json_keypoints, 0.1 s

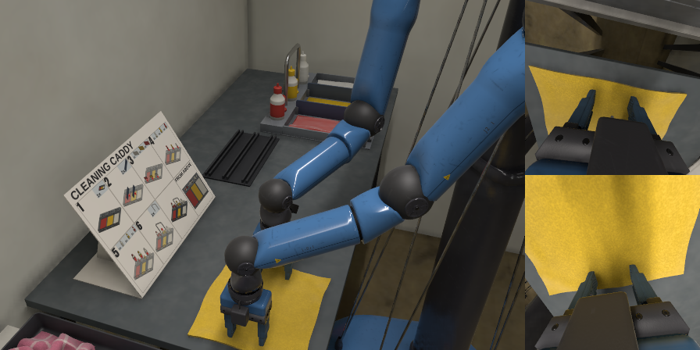R 434 -48 840, 0 0 -100, 79 -61 0, 60. L 555 111 840, -1 0 -100, 79 -61 -1, 60. Base. Camera 749 770 1708, -27 -78 -56, -95 33 0
{"right": {"points": [434.7, -47.9, 959.6, 402.6, -23.0, 839.8, 465.8, -72.1, 839.4]}, "left": {"points": [555.6, 111.3, 959.7, 586.3, 87.1, 839.5, 523.3, 135.9, 839.9]}, "base": [0.0, 0.0, 0.000]}

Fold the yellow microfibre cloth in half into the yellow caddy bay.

{"right": {"points": [434.2, -48.0, 958.9, 402.4, -23.1, 839.1, 465.6, -72.2, 838.8]}, "left": {"points": [555.8, 110.9, 959.3, 586.7, 86.7, 839.1, 523.6, 135.5, 839.5]}, "base": [0.0, -0.2, 0.000]}
